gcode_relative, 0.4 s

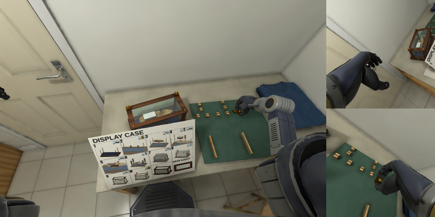R 442 -467 939, -2 0 -100, 99 -13 -2, 17, tips 15 29 124, 24 62 126, 6 61 125, -10 42 56, -22 41 51. L 377 411 1259, 18 -11 -98, -85 49 -21, 66, tips 15 -6 125, 21 -87 125, 4 -87 125, -12 -88 122, -27 -89 109. Base. Head -9 56. Camera 102 -10 1576, 54 -8 -83, -15 -99 0

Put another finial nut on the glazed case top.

T1 G91 G1 X18.8 Y95.2 Z35.9 A-0.4 B0.8 C23.9 S2.4
